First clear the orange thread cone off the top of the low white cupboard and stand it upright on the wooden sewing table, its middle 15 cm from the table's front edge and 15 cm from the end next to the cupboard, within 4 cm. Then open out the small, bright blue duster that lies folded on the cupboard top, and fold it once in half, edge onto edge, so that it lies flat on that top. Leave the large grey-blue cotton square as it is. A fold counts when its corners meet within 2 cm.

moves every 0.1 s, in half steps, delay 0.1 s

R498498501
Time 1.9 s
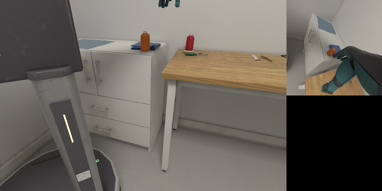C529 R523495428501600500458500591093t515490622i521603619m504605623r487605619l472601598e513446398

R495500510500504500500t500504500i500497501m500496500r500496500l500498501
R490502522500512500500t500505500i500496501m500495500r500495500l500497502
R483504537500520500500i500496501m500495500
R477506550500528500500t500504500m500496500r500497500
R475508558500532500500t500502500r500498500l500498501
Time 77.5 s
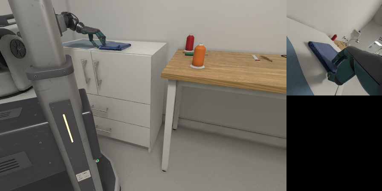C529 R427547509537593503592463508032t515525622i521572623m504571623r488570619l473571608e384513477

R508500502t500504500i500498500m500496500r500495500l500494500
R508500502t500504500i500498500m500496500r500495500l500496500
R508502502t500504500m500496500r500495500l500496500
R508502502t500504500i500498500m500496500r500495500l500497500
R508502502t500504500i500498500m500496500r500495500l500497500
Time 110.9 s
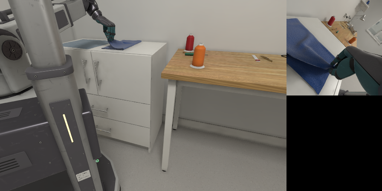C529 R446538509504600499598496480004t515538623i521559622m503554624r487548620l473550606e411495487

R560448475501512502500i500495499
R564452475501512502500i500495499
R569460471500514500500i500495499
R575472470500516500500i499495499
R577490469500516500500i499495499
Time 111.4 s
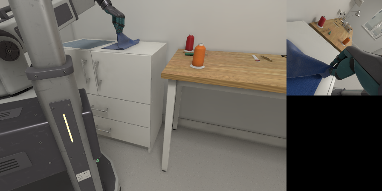C529 R466525501502600500595498467003t515537624i522555621m503554624r487548620l473550606e429483484

R577506469498514501500i500495499
R573522469498514501500
R569536471500514500500i500495499
R564548475502510499500i499497499
R556558477500508500500t502518493i498492497m501493497
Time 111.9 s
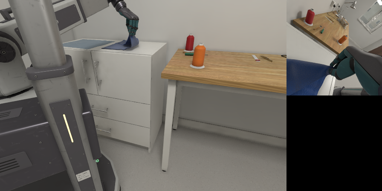C529 R484530493500600500590500457003t515536624i522554621m503554624r487548620l473550606e445486481

R547558481500506500500t504531485i498485494m501490495
R539552483500504500500t506539477i498480491m501487493
R528542488
R519534493
R511522495
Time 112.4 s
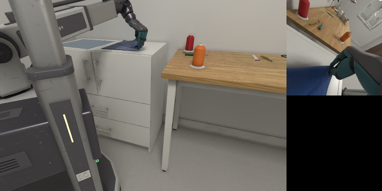C529 R495544489499600500589500453000t515539623i522554621m501552623r487548620l473550606e456498477

hold
Ri497479491
hold
Rt506537478m504488495
hold
Rm502487494
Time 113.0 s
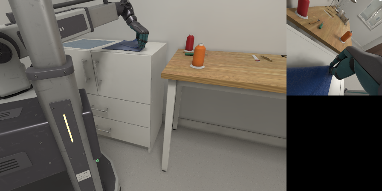C529 R496546488500600500589500453000t516539623i523554621m503552623r487548620l473550606e457500477

Rt504538477
Ri496479490m498486493
R497498502t505539477
hold
hold
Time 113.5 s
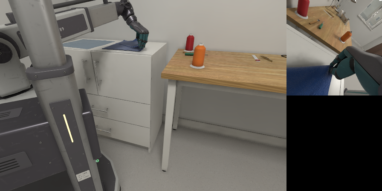C529 R496546488500600500589500454000t516540623i522554621m505551624r487548620l473550606e457500477

R498498501500502500500t504537478
Rt502526486i498487495m499495496r499506501l498505501
R499496503t500502496i498505500m499508498r499517501l499513502
R499496503t498484499i498517502m499517499r499525501l501518502
R498496501t498480499i498518501m500520499r500517499l500517501
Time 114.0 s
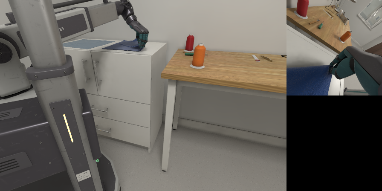C529 R496546488500600500588500453000t516540622i523556621m504554623r487554621l471555607e457500477

R498492501t499480501i499515501m500516500r501508499l500512500
R498472501t500492500i500505500m500507500r501504498l500508499
R496452505500498500500t500499500m500501500
R484440524500494500500
R470440547499490498500
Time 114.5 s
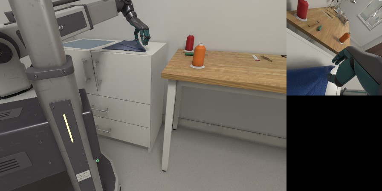C529 R496540488500600500588500453038t515521622i521574623m504574623r487573619l472575608e457495477

R456456569499484498500
R447476586500480500500
R443488594501478502500
R442492592500478500500
R442498592500480500500
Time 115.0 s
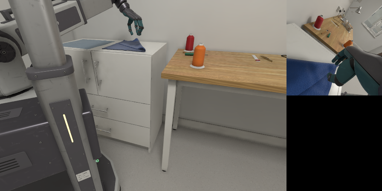C529 R484530507500600499594500467037t515522622i521574623m504573623r487574619l472575608e447486491

R440504593503480501500
R440510593503480501500
R441516590500482500500
R443518587500482500500
R448516579503484501500
